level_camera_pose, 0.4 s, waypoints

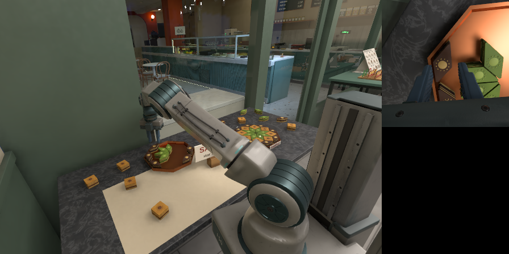R -222 486 855, 0 100 0, 98 0 -19, 35. Base. Camera 1415, -3 44 90, 100 6 0
R444621464500600500598500481035 B500500500

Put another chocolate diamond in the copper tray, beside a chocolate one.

R465611456500600500600500490044
